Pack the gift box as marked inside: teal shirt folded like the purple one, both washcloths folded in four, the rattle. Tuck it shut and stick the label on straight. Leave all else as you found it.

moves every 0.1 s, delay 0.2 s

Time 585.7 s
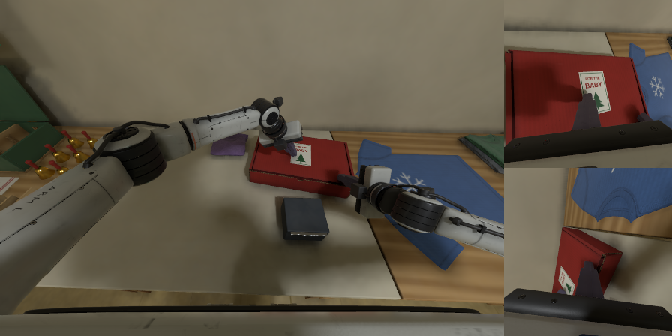C550 R577616338500563577500577437000e634555241 L542615368549582528587456478000e451553302 E500550

L506503504
L509503502
L511503500
L512503498
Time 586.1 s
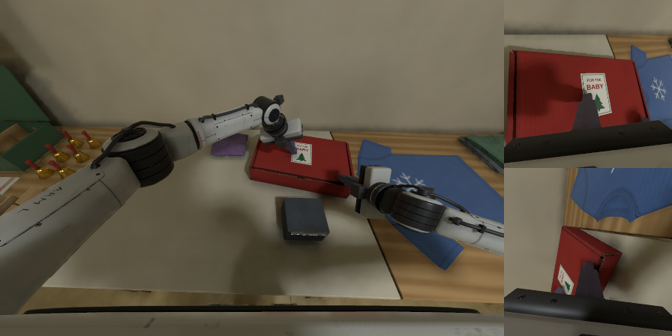C550 R577616338501564577500577436000e634555241 L543615370548583529587457478000e454552301 E500550

L513503498
L513503498
L514503497
L513503497
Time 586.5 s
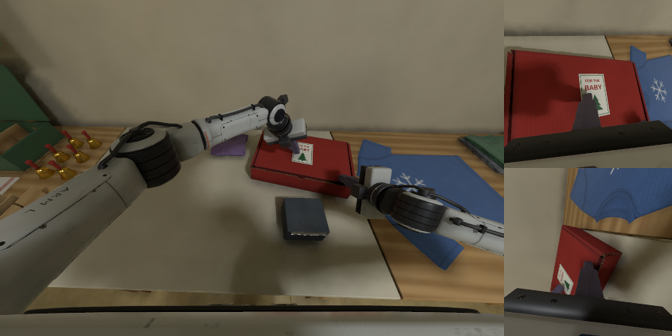C550 R578616338501564577500577436000e634555241 L546615370548583530588457478000e458552300 E500550

L513503496
L511503493
L510503491
L508502491
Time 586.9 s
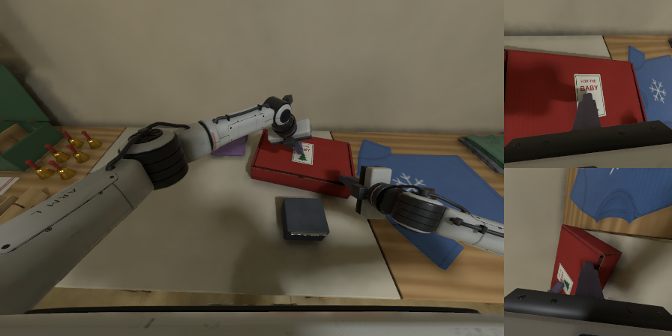C550 R578616338501564577500577436000e634555241 L549615369547583530588457478000e461552300 E500550

R501504500 L508503490
L507503491
L507503490
R501505500 L507503490
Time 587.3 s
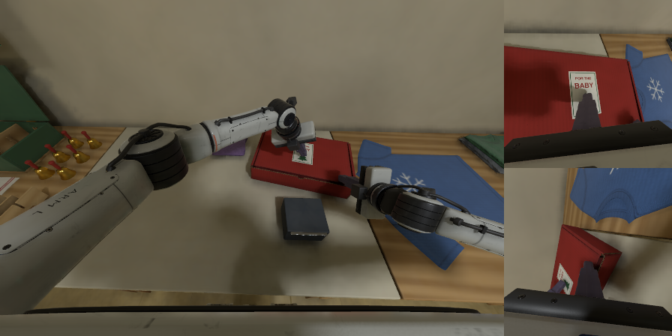C550 R577616338501564577500577436000e634555241 L551615366548582530588457478000e460552300 E500550

L506503489
L505503488
L503503487
R501504500 L502503487
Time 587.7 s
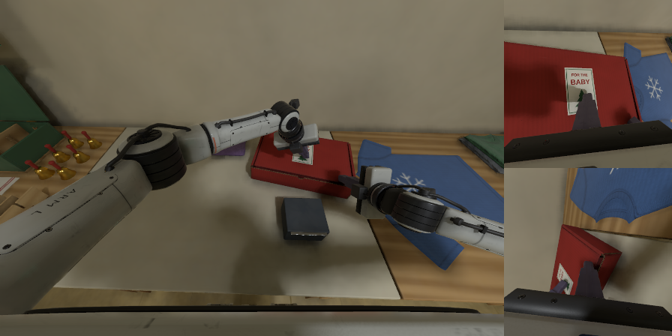C550 R577616338501564577500577436000e634555241 L553615363548582530588457478000e458553300 E500550

L501503488
L502503488
R501505500 L502503488
L501504488
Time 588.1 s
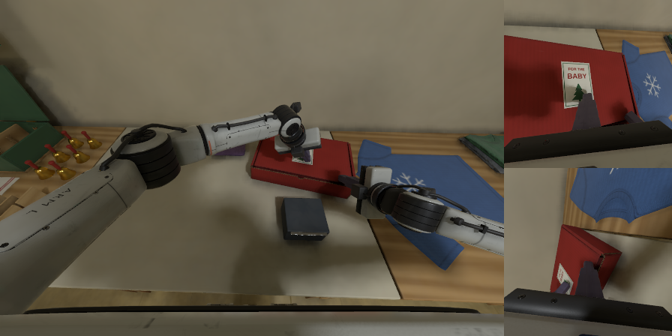C550 R577616338501564577500577436000e634555241 L553615358548582530587457478000e455553301 E500550

R501504500 L501503488
L501504488
R501505500 L501503487
L501503487
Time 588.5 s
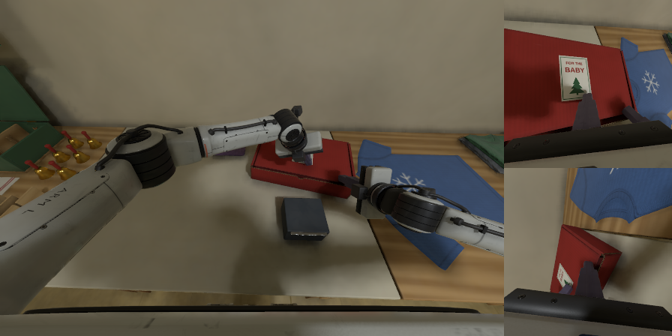C550 R578616338501564577500577436000e634555241 L553616354548582530587457478000e453553301 E500550

R501504500 L501504488
L501503488
L501504489
R501505500
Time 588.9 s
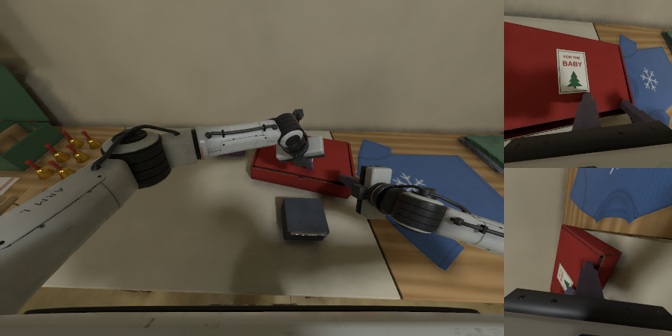C550 R577616338501564577500577436000e634555241 L553616350548582530587457478000e451554301 E500550

hold
R501504500
hold
hold
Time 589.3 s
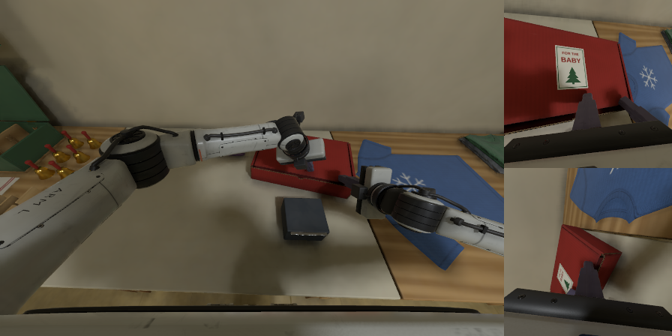C550 R577616338501564577500577436000e634555241 L553616348548582530587457478000e451554301 E500550

R501505500 L500494500
L500487500
R501504500 L497486503499500500500
L492490506
L486493510499500500500
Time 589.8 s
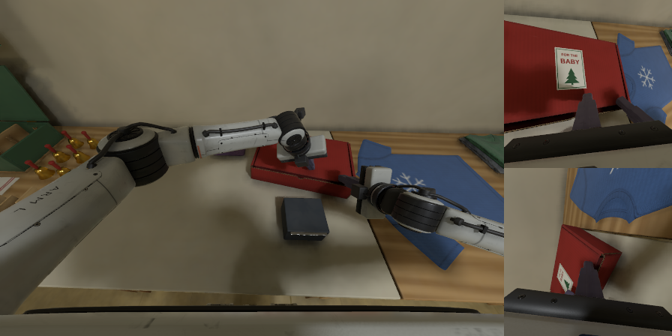C550 R577616338501564577500577436000e634555241 L553612348548583529587457478000e450552302 E500550

L481495512
L476497514
L473498515
L470500516
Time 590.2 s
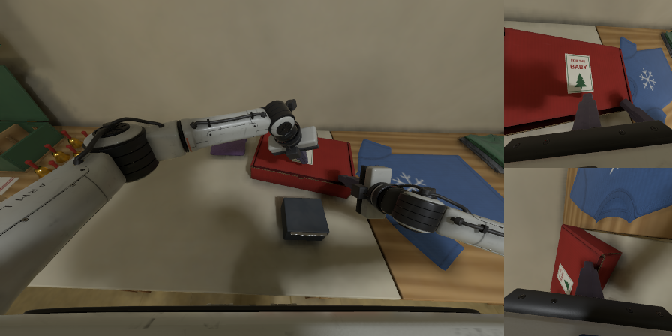C550 R577616338501564577500577436000e634555241 L545609353548583528587456479000e444551302 E500550

L469500516e477498500
L471500515e480496500
L473500514
L474502512
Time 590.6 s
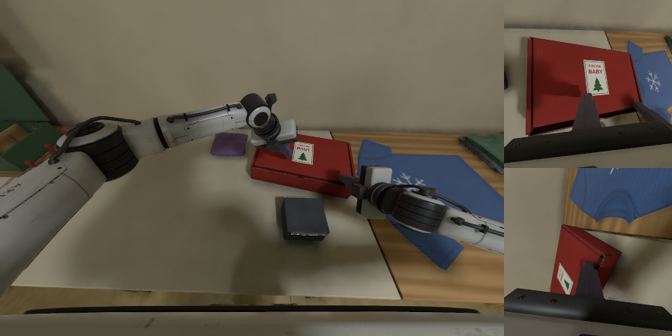C550 R577616338501564577500577436000e634555241 L531609360548583528587456479000e434550302 E500550

L475504512
L478506512
L480507511
L485506509
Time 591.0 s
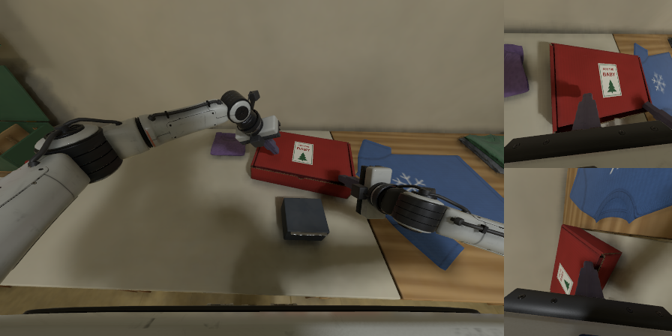C550 R577616338501564577500577436000e634555241 L521610365548583528587456479000e427552301 E500550

L490505507
L495503504
hold
hold
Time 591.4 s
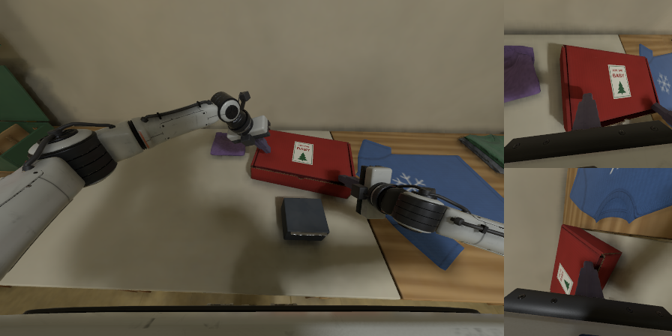C550 R577616338501564577500577436000e634555241 L516612368548583528587456479000e425553301 E500550

hold
hold
L501501500
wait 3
L501503500
L501506500
L500507501501500500500
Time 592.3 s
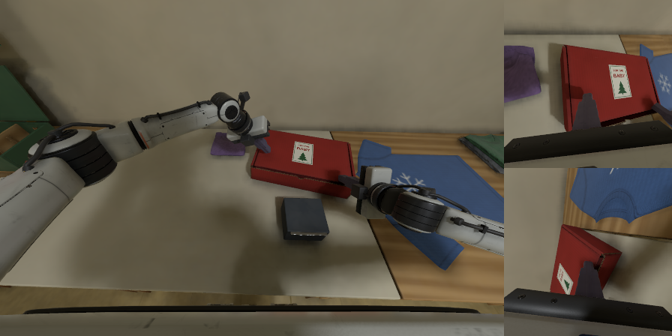C550 R577616338501564577500577436000e634555241 L516613368548583528587456479000e425553301 E500550

L500506501
hold
L501501500
hold
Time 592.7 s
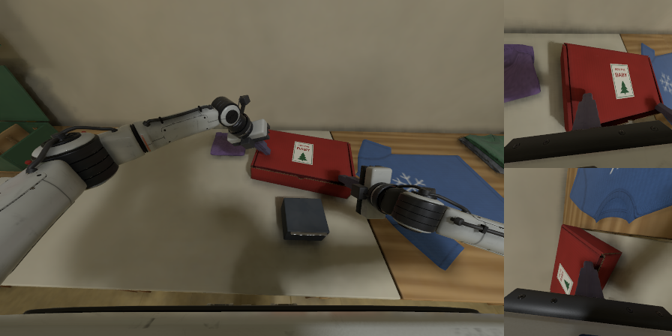C550 R577616338501564577500577436000e634555241 L516615368548583529587457478000e425554300 E500550

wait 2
L500502500
L500503500
L500504501
L500504501
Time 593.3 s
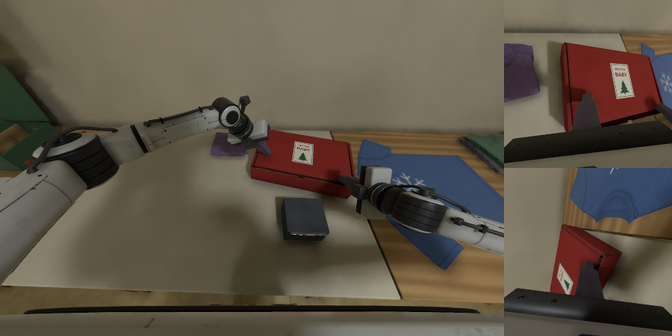C550 R577616338501564577500577436000e634555241 L516616367548583529587457478000e425555300 E500550

L500505501
R501505500
hold
L500505501500500500500
hold
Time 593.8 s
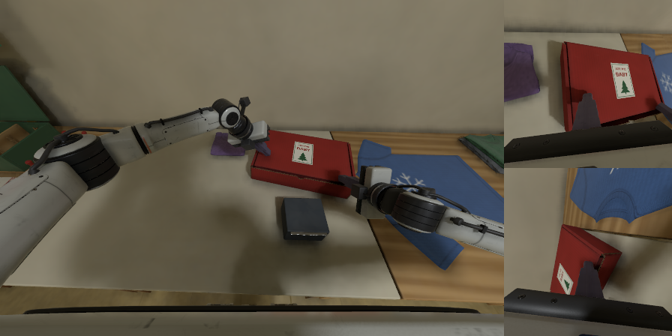C550 R577616338501564577500577436000e634555241 L516616368549582529587456478000e425555300 E500550

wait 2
L499505500
L499505497
L498505495
L497506493
L496506493
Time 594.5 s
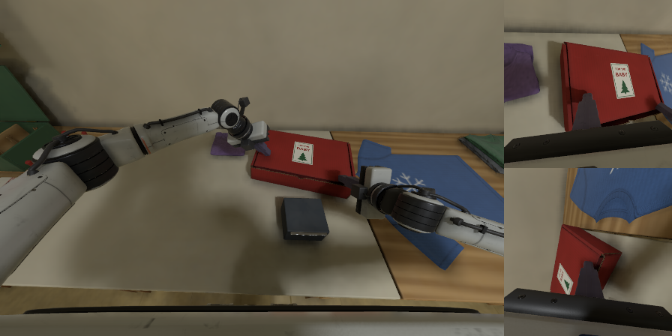C550 R577616338501564577500577436000e634555241 L516616367549582530587456478000e424555300 E500550

L496506492
R501504500 L496506493
L496507493
L496507492
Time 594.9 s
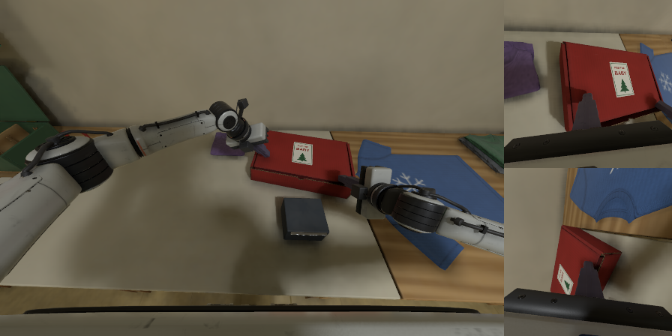C550 R577616338500564577500577436000e634555241 L515616365549582530587456478000e422556299 E500550

L496506492
L497506493
L497506493
L496507492
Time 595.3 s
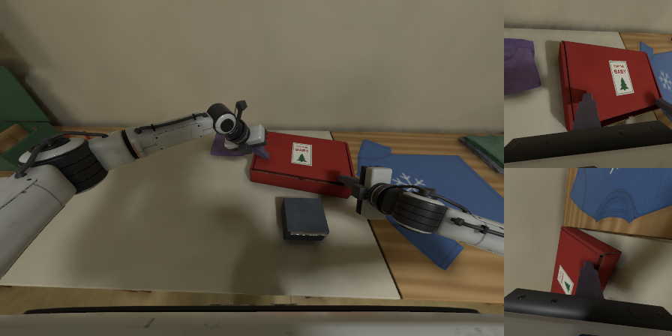C550 R577616338500564577500577436000e634555241 L514616363549581531587456478000e419556299 E500550

L496507491
L497506492
R501505501 L497506492
L497507492
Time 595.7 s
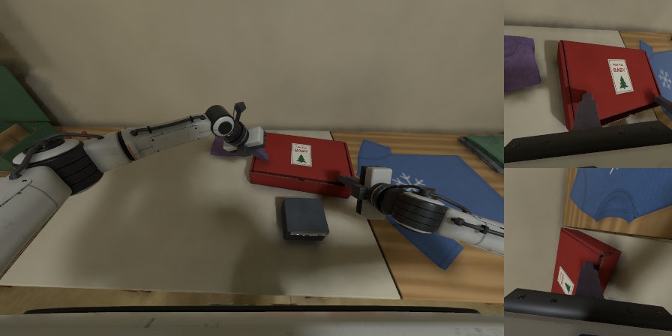C550 R577616337500564577500577436000e634555241 L513616361549581531587456478000e417556298 E500550

R501504501 L497507492
L497506492
L497507492
L497507492
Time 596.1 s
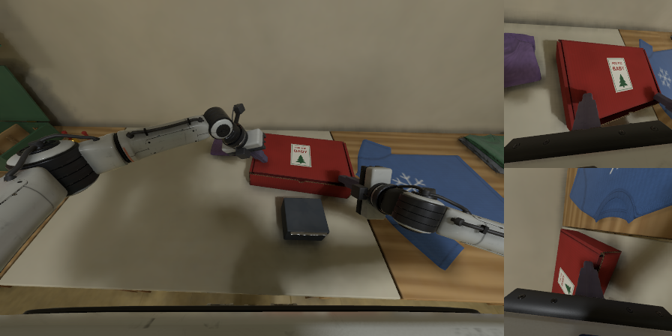C550 R577616337500564577500577436000e634555241 L513616358549582530587456478000e416556297 E500550

L497507491
L497506491
L497506492
L498507494
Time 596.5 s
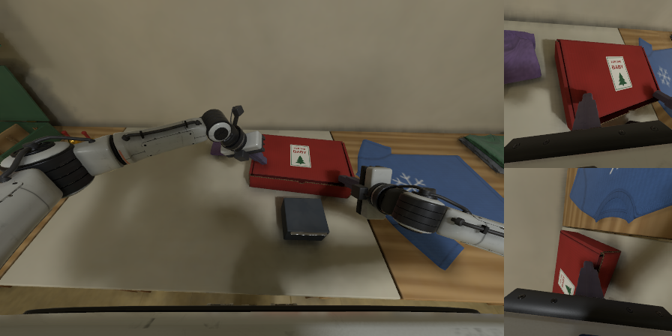C550 R577616337501564577500577436000e634555241 L512616356549581531587456478000e414556297 E500550

hold
hold
hold
R501495501 L499499496497501501500
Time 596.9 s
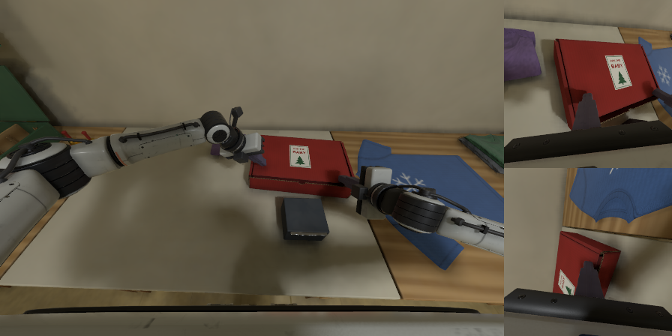C550 R577616337501564577500577436000e634555241 L512616355549581531587456478000e413556296 E500550

R500488501499501500500 L499492497496501502500
R499484503498501500500 L500489499
R497486504497500500500 L501491498
R493490510496500500500 L502496495
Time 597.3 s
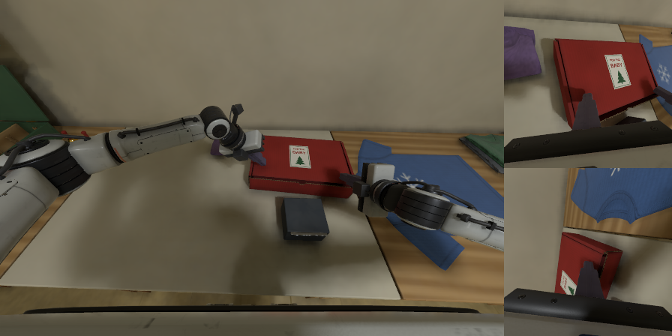C550 R577612338501566575499575434000e634554241 L511613354548583528587457478000e414554297 E500550

R489493516496500500500 L503497494
R485495522496500500500 L504498491
R482496526496500500500 L505498488
R479497531496500500500 L506499487
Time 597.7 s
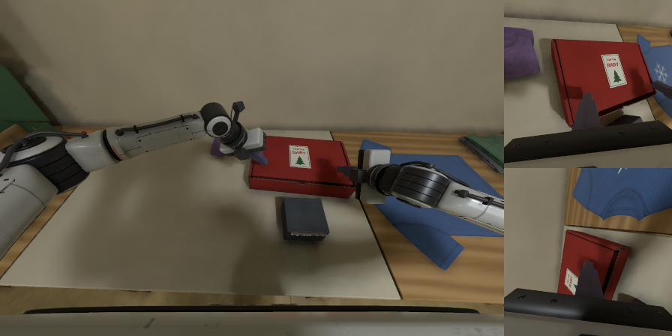C550 R573609344501570571499571430000e631559249 L513612351548583527588457478000e413554297 E500550

R478498534496500500500 L507499486
R478498534496500500500 L507499485
R478497533496500500500 L507499485
R479498532496500500500 L507500485
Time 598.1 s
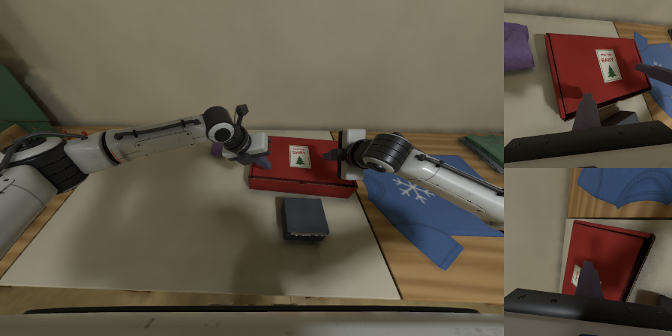C550 R563607359501575566499566425000e620566266 L515611345548583528588457478000e413554297 E500550

R480500531496500500500 L506500485
R481500529497500500500 L505500487e501498501
R482500527497500500500 L505501488e501498501
R483501526497500500500 L505501488
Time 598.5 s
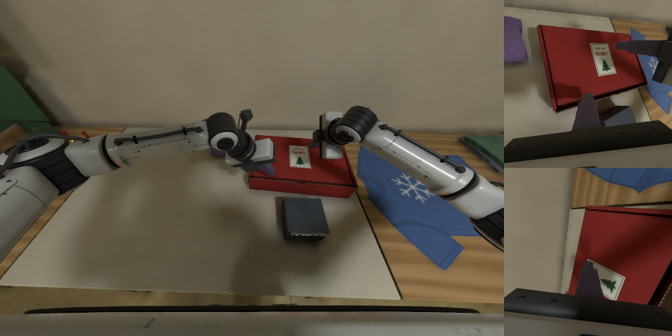C550 R554607372501579561499561421000e607567280 L518611338548583528588457478000e414554297 E500550

R483502526497500500500 L504501488
R483502527496500500500 L503502488
R483503527496500500500 L503503488
R483504526497500501500 L503503488
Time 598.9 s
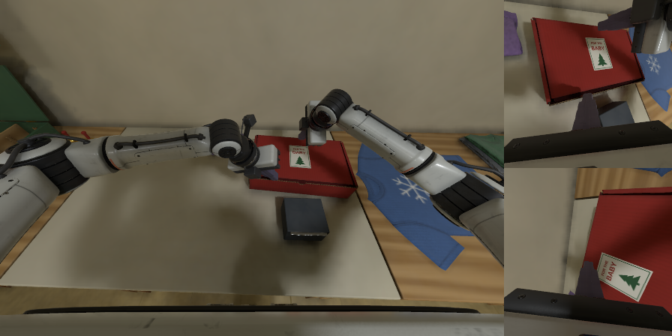C550 R547608384501583556500556417000e594565290 L520611333548583528588457478000e414555297 E500550

R483506526497500501500 L503504488
R485505525497500500500 L503504488
R487504522498501500500 L502504490
R490503517499501500500 L502503492
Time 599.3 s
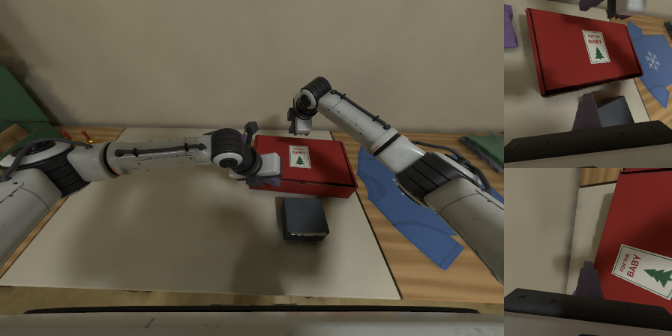C550 R539610395500586551499551414000e578561298 L521613328548583527588457478000e414557296 E500550

R493502512499500500500 L501502494
R497501506 L501501497
hold
R501500501
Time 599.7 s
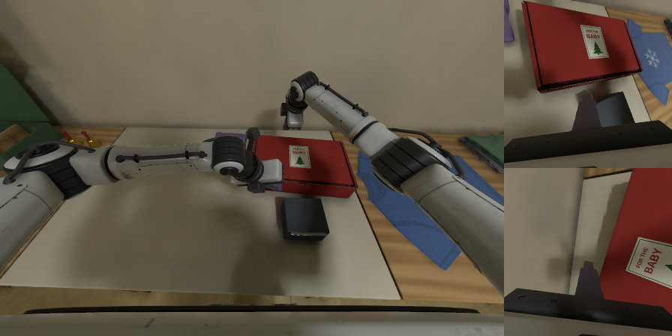C550 R536611401500587549499549413000e569557301 L522614325548583527588457478000e415558296 E500550

L500500500
hold
hold
hold
hold
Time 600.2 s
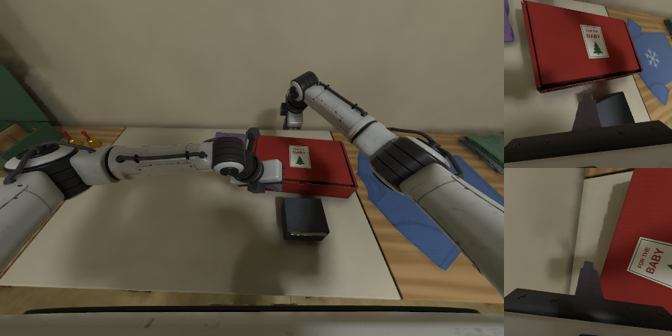C550 R536611401501587549499549413000e569557301 L522614325548583527587457478000e415558296 E500550

L499500500
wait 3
R500501500 L500501500
R500504499 L500503500
R499506499 L501504499
R499506499 L501504499
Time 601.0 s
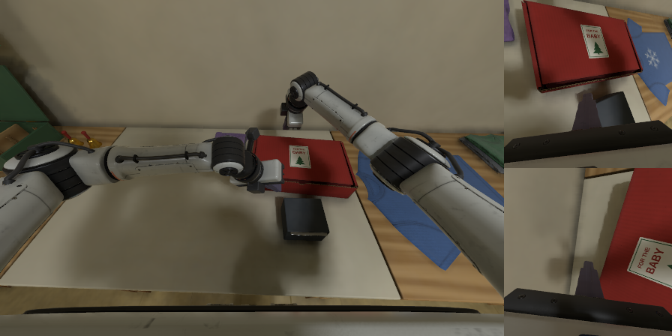C550 R536611401501587549499549413000e569558300 L522614325548583527587457478000e414558296 E500550

R499505499 L500504500
R499505499 L500505500
R500506499 L500505500
R500506499 L501505499501500499500
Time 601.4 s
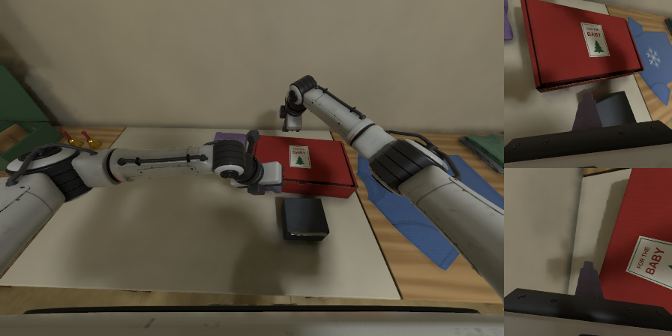C550 R536614401501587549499549413000e569559300 L522616325548583527587457478000e415559296 E500550

R500506499 L501505499
R500506499 L501504500
R500505500 L501504500
R500505500 L501504500e501499501
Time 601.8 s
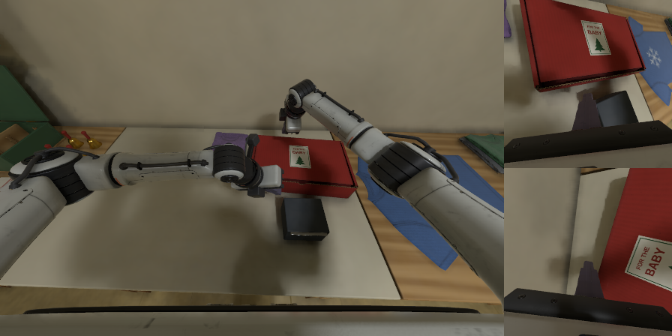C550 R536616400501587549499549413000e569560300 L522618325549583528587456478000e414561295 E500550

R499506499 L501504500
R500505499 L501503500
hold
R500501500 L500501500
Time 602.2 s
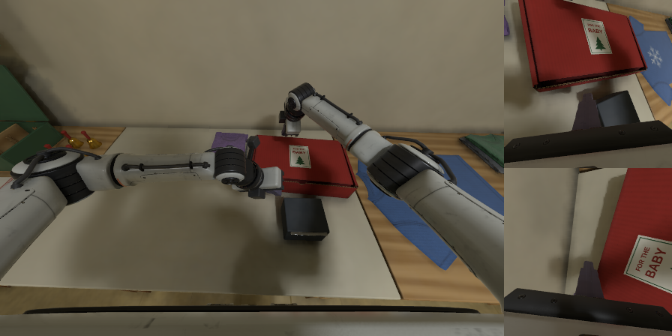C550 R536619400501587549499549413000e569561299 L523620325549583528587456478000e415561295 E500550

hold
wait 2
R500500499
R500500497
R501500496
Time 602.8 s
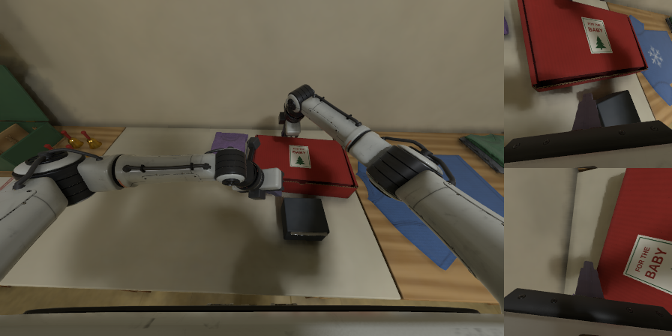C550 R535619400501587549499549413000e569561299 L523620325549583528587456478000e415561295 E500550

R500500496
R500500496
R500500496
R500500496
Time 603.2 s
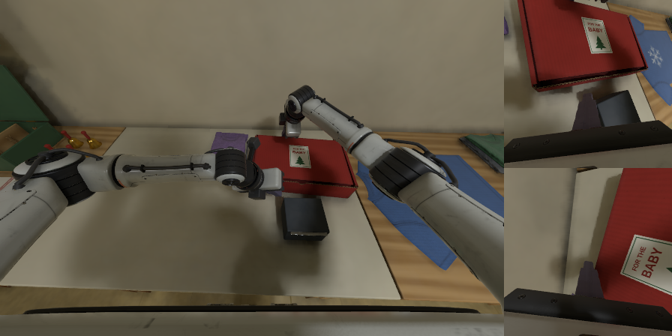C550 R536619398501587549499549413000e571562299 L523620325549583528587456478000e415561295 E500550

R500500495
R500501495500499500500
R499501495
R499501495
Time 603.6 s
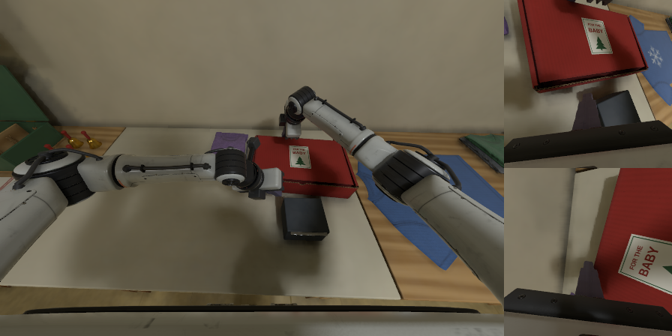C550 R536619396500587550499550413000e573563298 L523620325549583528587456478000e415561295 E500550

R499501495
R500502495
R499502495
R499502495e504499499
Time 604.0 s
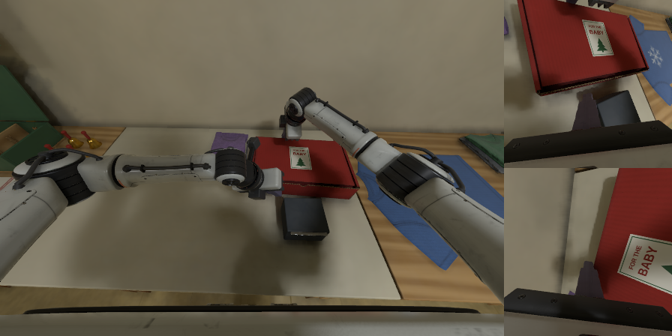C550 R535619394500587550500550413000e575565297 L523620325549583528587456478000e415561295 E500550

R499502495
R499502495
R499502495
R500502502
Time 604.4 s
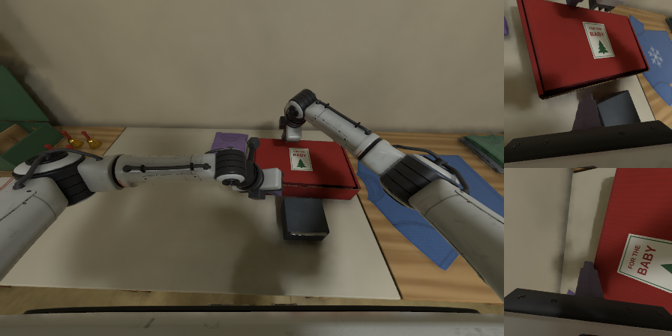C550 R535619393500586550499550414000e577565297 L523620325549583528587456478000e415561295 E500550

hold
R500500502500500500500
hold
hold
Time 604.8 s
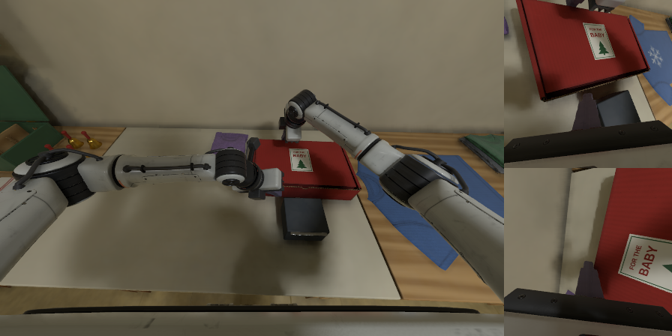C550 R535619393500587549500549413000e576565297 L523620325549583528587456478000e415561295 E500550

hold
R500501500
R500501499
hold
R500500498
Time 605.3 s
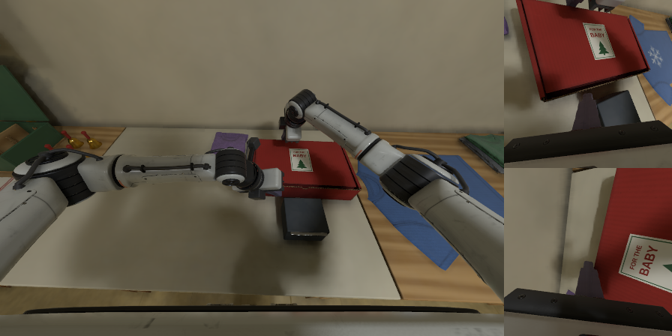C550 R535619393500587550499550413000e576565297 L523620325549583528587456478000e415561295 E500550

hold
R500500498
R500500497
hold
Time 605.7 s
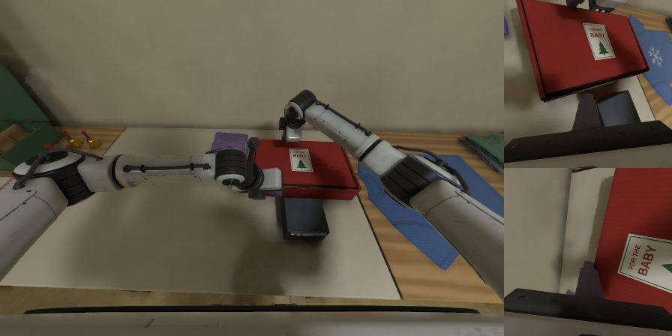C550 R535619392500587550499550413000e577565296 L523620325549583528587456478000e415561295 E500550

R500501497
R500501497
R500501497
R500501497
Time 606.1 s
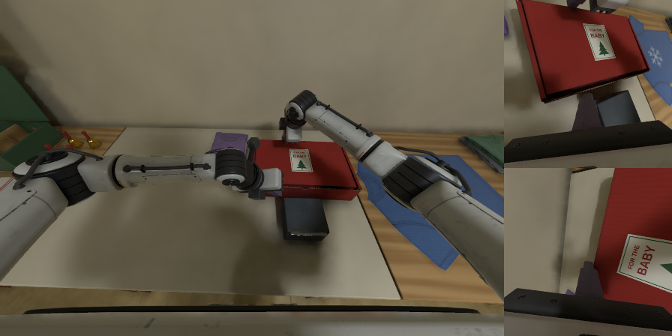C550 R535619391500587550499550413000e578565296 L523620325549583528587456478000e415561295 E500550

R500501497
R500502497
R499502497
R500501497
